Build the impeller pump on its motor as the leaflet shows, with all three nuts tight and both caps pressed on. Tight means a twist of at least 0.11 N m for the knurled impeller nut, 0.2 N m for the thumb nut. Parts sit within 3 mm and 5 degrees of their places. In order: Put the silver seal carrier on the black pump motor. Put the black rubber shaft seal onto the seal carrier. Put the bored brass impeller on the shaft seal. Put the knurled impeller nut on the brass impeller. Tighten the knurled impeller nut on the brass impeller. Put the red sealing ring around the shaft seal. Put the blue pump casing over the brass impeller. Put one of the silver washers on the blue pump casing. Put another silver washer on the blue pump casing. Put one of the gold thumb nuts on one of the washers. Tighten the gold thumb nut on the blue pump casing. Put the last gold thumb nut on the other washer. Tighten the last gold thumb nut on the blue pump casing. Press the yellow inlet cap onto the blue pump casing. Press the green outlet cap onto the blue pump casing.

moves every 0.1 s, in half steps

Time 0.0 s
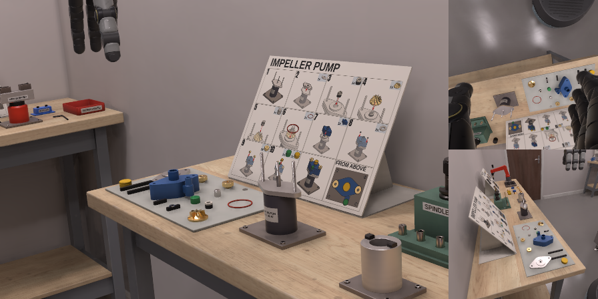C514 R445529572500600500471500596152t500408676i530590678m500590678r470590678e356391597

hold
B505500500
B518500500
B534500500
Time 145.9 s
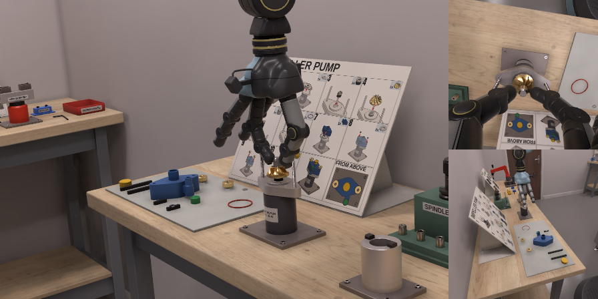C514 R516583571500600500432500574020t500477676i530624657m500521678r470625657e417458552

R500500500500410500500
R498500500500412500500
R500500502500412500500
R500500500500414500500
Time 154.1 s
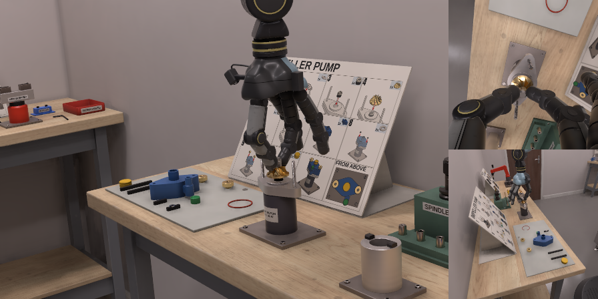C514 R516584571501600501573499569008t500483675i530595676m500515679r470595676e424445568

hold
R500506498498502502500
hold
hold
hold
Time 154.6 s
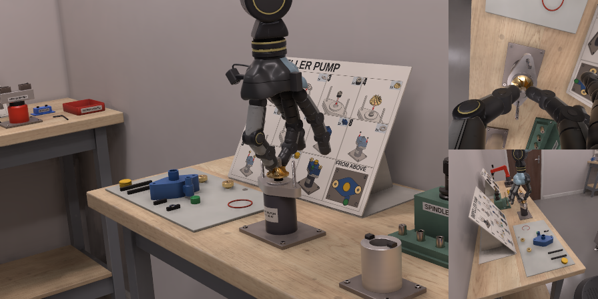C514 R516584571501600501574498567008t500483675i530595676m500515679r470595676e424445569

R502504498
R502502498
R502500498
R502498498m500462478
R502496498
R500494498
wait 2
Rt500511495m500479490
Rt500499500m500499500
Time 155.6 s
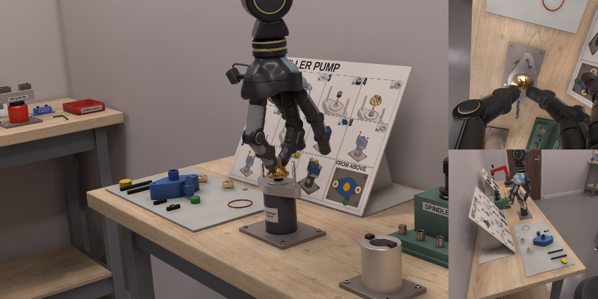C514 R516584571500600501574499567008t500483675i530595676m500515679r470595676e424445569

Rm500501500
Rt500499500
R502496500m500501500
Rt500499500i500502499m500501499r500502499
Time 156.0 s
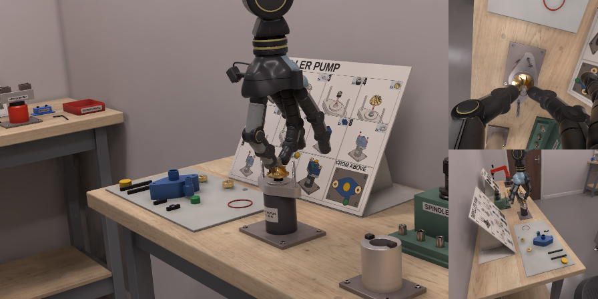C514 R516583571500600500574500567012t500481676i530595676m500517679r470595676e424444569

Rt500495500i500504498m500505499r500504498
Rt500494500i500516492r500515492
Rt500496500i500520489m500503500r500520488
Rt500499500i500516490r500519488
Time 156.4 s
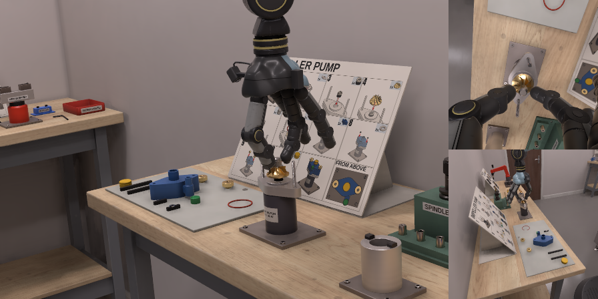C514 R517583571500600500574500567021t500476676i530612667m500521678r470611667e424444570

Ri500514490r500513490
Rt500501500i500510492r500509493
Rr500506495
Ri500502498r500504497
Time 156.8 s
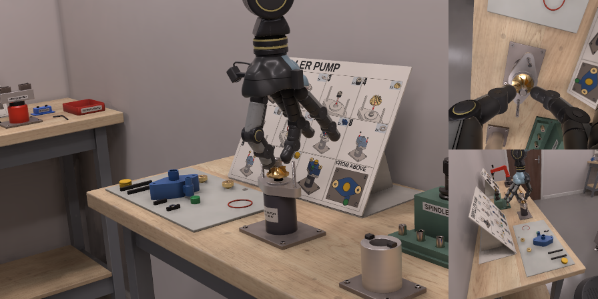C514 R517583571500600500574500567021t500477676i530621660m500521678r470623658e424444570

Ri500504496
R498500500500492500500
R498498500500478500500
R500498500500460500500
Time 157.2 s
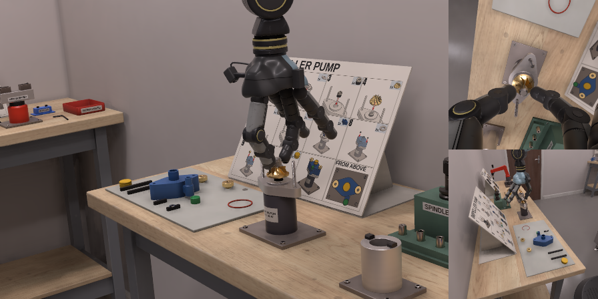C514 R516583571500600500566500575020t500477676i530622660m500521678r470625657e424445569

R500498500500444500500
R500500500500428500500
R498502500500414500500
R500502500500408500500
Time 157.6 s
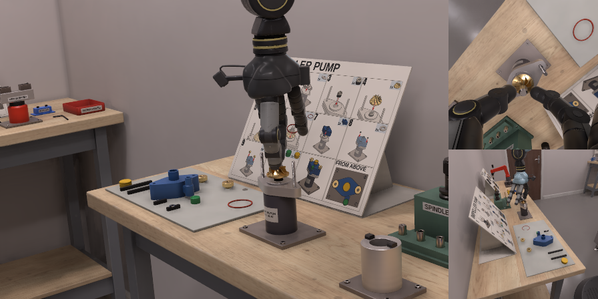C514 R516583571500600500516500599020t500477676i530622660m500521678r470625657e422448563

R500500500500408500500
R500500500500410500500
R500498500500410500500
R500500500500410500500
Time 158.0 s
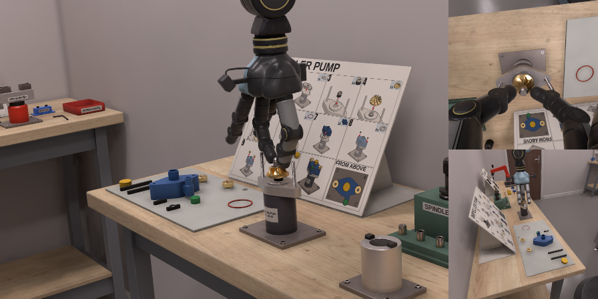C514 R516583571500600500451500587020t500477676i530622660m500521678r470625657e419453557

R500500500500410500500
R502500500500410498500
R500500500500410500500
R500500500500412500500
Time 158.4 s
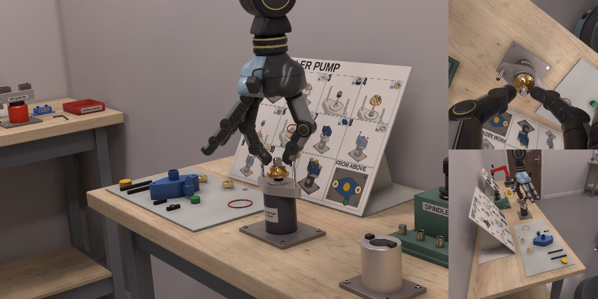C514 R517583571500600500408500539020t500477676i530622660m500521678r470625657e417458551

R500500500500414500500e489530473
R500500500500414500500
R500500502500414500500
R500500502500414500500
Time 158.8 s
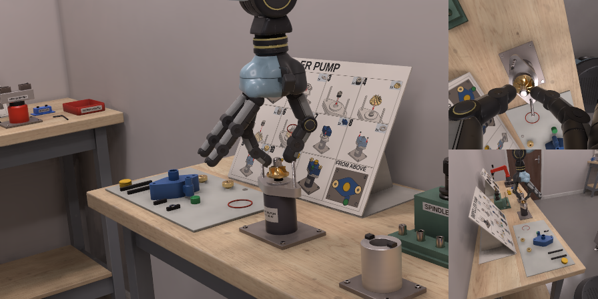C514 R517583571500600500403500476020t500477676i530622660m500521678r470624657e415464547

R500500502500414500500
R500500500500414500500
R500500500500414500500
R498500500502412500500
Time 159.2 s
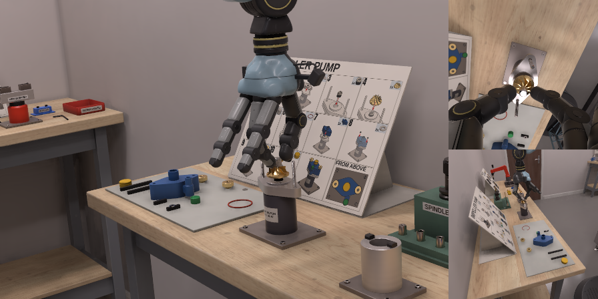C514 R517583571500600500436500423020t500477676i530622660m500521678r470624657e414469543

R498500502502412500500
R500500502500414500500
R500502502500414500500
R500500500500414500500
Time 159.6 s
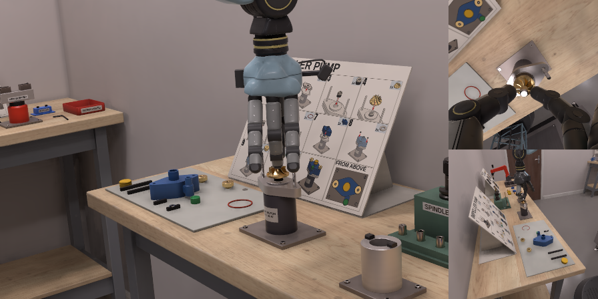C514 R517583571500600500496500400020t500477676i530622660m500521678r470624657e412473541

R498500498500414500500
R498500502500414500500
R498500502500414500500
R500500500500416500500e493524489
